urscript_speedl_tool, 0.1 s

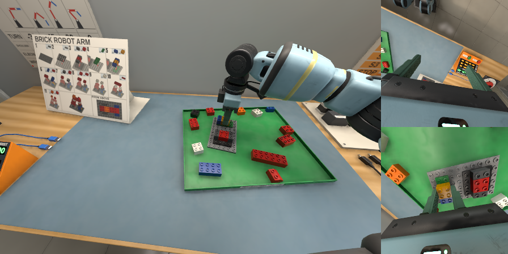R 137 325 368, 0 100 0, -26 0 -96, 30. L -364 44 57, 0 100 0, -100 0 -9, 110. Base. Head -5 45. Camera 363, 0 71 70, 100 0 0

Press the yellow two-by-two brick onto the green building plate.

speedl(in_tool([0.000, 0.000, 0.000, 0.00, 0.00, 0.00]), a=5) # right
rq_move(150) # right
speedl(in_tool([0.000, 0.000, 0.000, 0.00, 0.00, 0.00]), a=5) # left
rq_move(0) # left
set_base([0.000, 0.000, 0.00])
set_head([0.00, 0.00])
